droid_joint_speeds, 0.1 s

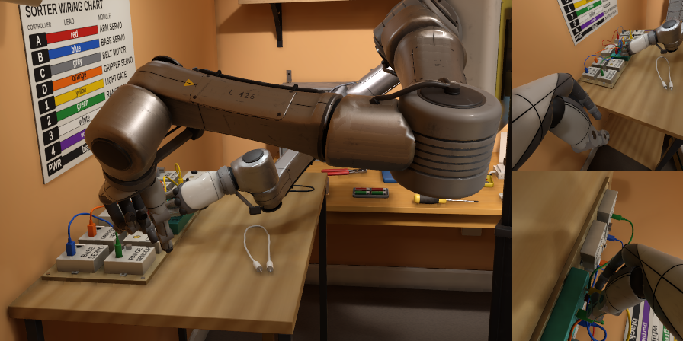R joints 55 10 -91 78 -29 -47 29, 632 205 57, 91 -3 -40, 5 100 4, 0, tips 18 41 122, 19 61 123, 7 49 67, -11 47 60. L joints -46 68 49 111 114 -73 -24, 299 604 203, -11 -32 -94, -94 34 0, 10, tips 15 -32 134, 16 -70 135, 7 -47 80, -11 -43 71. Torso joints 760. Base. Camera -271 1233 545, 52 -81 -28, -85 -53 -4

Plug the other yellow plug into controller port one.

[-0.07, -0.04, 0.00, -0.17, -0.13, 0.11, 0.09, 1.00, 0.000, 0.000, 0.000, 0.000, 0.000, 0.000, 0.000, 0.000, 0.000, 0.000, 0.000, 0.000, 0.01, 0.01, -0.02, -0.01, 0.00, 0.00, 0.00, 0.89, 0.000, 0.000, 0.000, 0.000, 0.000, 0.000, 0.000, 0.000, 0.000, 0.000, 0.000, 0.000, 0.000, 0.000, 0.000, 0.00]
